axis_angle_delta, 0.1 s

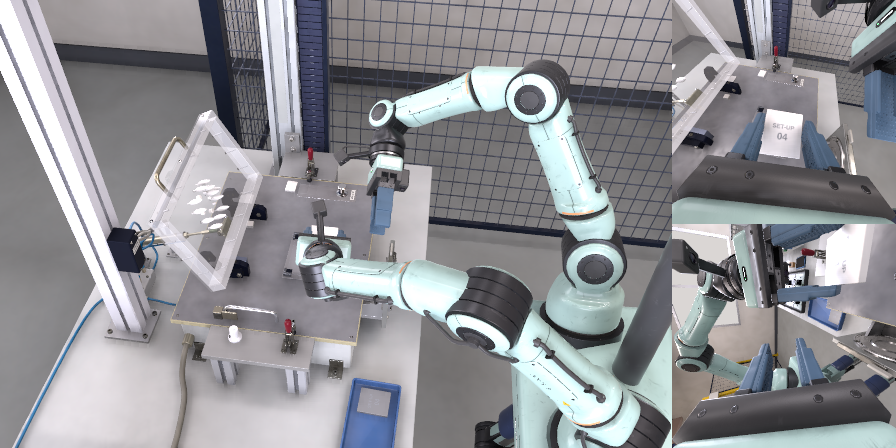R 376 -168 310, -3 92 -39, 22 -38 -90, 34. L 482 -165 261, 13 -84 -53, -99 -9 -9, 52. Camera 332 656 1184, 10 -68 -73, -99 -15 0

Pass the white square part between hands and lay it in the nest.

right position: -1.6 0.5 0.0; rotation: -0.22 0.31 0.92 0.3
left position: 3.0 -4.0 -4.7; rotation: 0.88 0.38 -0.29 10.3; gripper: 4.2
